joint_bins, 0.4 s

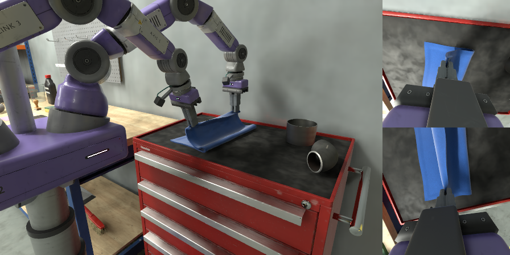R joints -64 76 15 72 -30 35 7, 187 430 89, 3 36 -93, 100 -9 0, 4. L joints 54 36 -25 75 9 50 8, 212 691 85, 0 6 -100, 100 -10 0, 5. Torso joints 377. Camera 672 -180 328, -60 74 -32, 78 62 -2

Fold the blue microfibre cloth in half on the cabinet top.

124 129 126 130 128 124 133 17 133 129 129 129 130 125 123 19 128
